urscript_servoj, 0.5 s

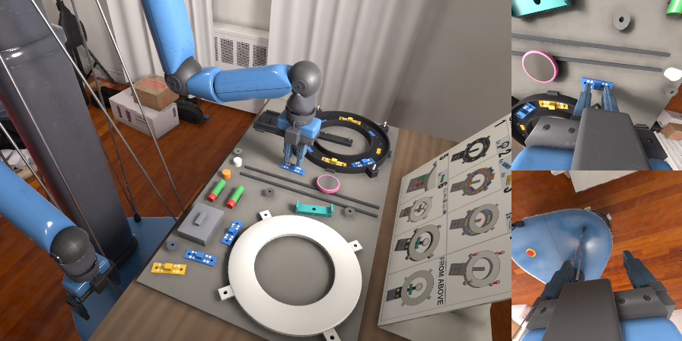R joints -2 -34 86 0 -52 2, 136 -214 554, 0 0 -100, 0 -100 0, 94. L joints 3 3 107 0 -109 -92, 445 235 810, 0 0 -100, -100 -2 0, 23. Torso joints 659. Base. Camera 658 -408 1393, -32 65 -69, 88 47 3
servoj([-0.0336, -0.5916, 1.5003, -0.0002, -0.9088, 0.0338]) # right
rq_move(0) # right
servoj([0.0487, 0.0475, 1.8620, -0.0056, -1.9102, -1.6038]) # left
rq_move(193) # left
set_torso([0.659])
set_base([0.000, 0.000, 0.0000])

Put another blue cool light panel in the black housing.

servoj([0.0530, 0.0393, 1.8257, -0.0039, -1.8652, -1.6075]) # left
